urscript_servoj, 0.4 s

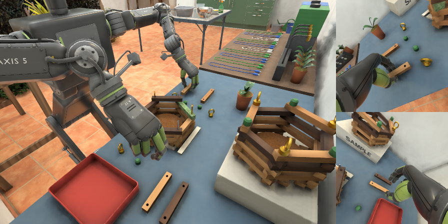R joints 113 44 -110 102 73 -63 63, 557 -185 161, -1 0 -100, 100 1 -1, 34, tips 15 22 125, 24 71 125, 7 71 125, -10 40 66, -21 40 59. L joints 109 84 -128 132 44 -53 65, 394 320 23, -1 -1 -100, -100 -1 1, 14, tips 15 -33 124, 23 -61 125, 7 -61 125, -11 -43 56, -22 -42 51. Torso joints 391. Base. Camera 758 -379 482, -45 64 -62, 83 56 -3
servoj([1.9688, 0.7695, -1.9179, 1.7758, 1.2694, -1.1077, 1.0997]) # right
rq_move(165) # right
set_thumb([0.015, 0.022, 0.125]) # right
set_index([0.024, 0.071, 0.125]) # right
set_middle([0.007, 0.071, 0.125]) # right
set_ring([-0.010, 0.040, 0.066]) # right
set_little([-0.021, 0.040, 0.059]) # right
servoj([1.9030, 1.4694, -2.2415, 2.3009, 0.7728, -0.9295, 1.1351]) # left
rq_move(219) # left
set_thumb([0.015, -0.033, 0.124]) # left
set_index([0.023, -0.061, 0.125]) # left
set_middle([0.007, -0.061, 0.125]) # left
set_ring([-0.011, -0.043, 0.056]) # left
set_little([-0.022, -0.042, 0.051]) # left
set_torso([0.391])
set_base([0.000, 0.000, 0.0000])

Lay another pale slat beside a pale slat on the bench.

set_thumb([0.015, 0.021, 0.125]) # right
set_ring([-0.010, 0.041, 0.066]) # right
set_little([-0.022, 0.040, 0.059]) # right
servoj([1.8897, 1.4648, -2.2460, 2.2959, 0.7549, -0.9196, 1.1471]) # left
rq_move(255) # left
set_thumb([0.017, -0.043, 0.121]) # left
set_index([0.023, -0.056, 0.124]) # left
set_middle([0.006, -0.055, 0.122]) # left
set_ring([-0.011, -0.044, 0.055]) # left
set_little([-0.021, -0.041, 0.052]) # left
set_base([0.000, 0.000, -0.0003])
